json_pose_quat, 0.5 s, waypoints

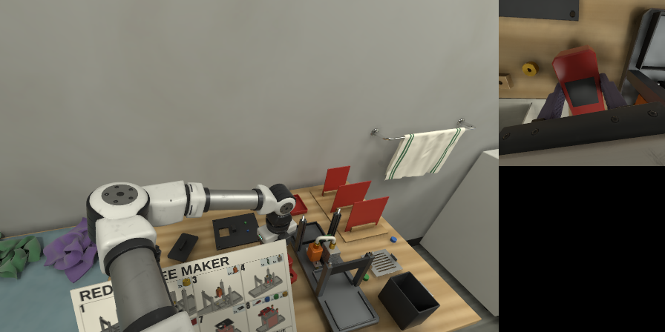R 653 -198 56, 0 0 -100, 28 -96 0, 54. Base. Camera 256 -21 679, 80 -19 -57, -23 -97 0
{"arm": {"position": [0.653, -0.198, 0.056], "rotation": [0.000, 0.990, 0.143, 0.001], "gripper": 0.054}, "base": [0.000, 0.000, 0.000]}

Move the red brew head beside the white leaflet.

{"arm": {"position": [0.653, -0.198, 0.032], "rotation": [0.000, 0.990, 0.138, 0.001], "gripper": 0.044}}
